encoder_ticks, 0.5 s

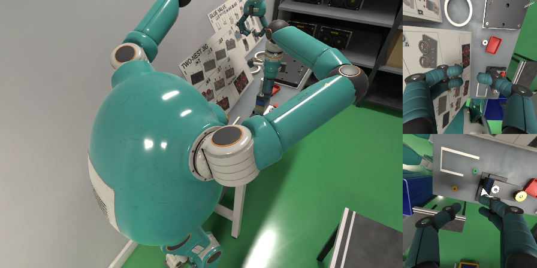R joints 105 34 -74 90 100 -90 41, 437 19 1018, -1 1 -100, 79 62 0, 32, tips 0 -25 145, 12 24 147, -12 24 147. L joints 118 54 -100 56 -62 93 -45, 587 263 1110, -2 0 -100, 37 -93 0, 22, tips 0 20 129, 12 -19 130, -12 -19 130. Torso joints 475. Base. Camera -222 -502 1619, 40 59 -70, 80 -60 -4
3247,2432,1204,3076,3184,1021,2513,32,0,-25,145,12,24,147,-12,24,147,3389,2657,910,2680,1339,3108,1539,22,0,20,129,12,-19,130,-12,-19,130,475,0,0,2048

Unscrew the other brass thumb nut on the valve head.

3304,2224,1157,2657,3198,1022,2883,32,0,-25,145,12,24,147,-12,24,147,3393,2659,910,2684,1339,3109,1541,22,0,20,129,12,-18,130,-12,-18,130,475,0,0,2048
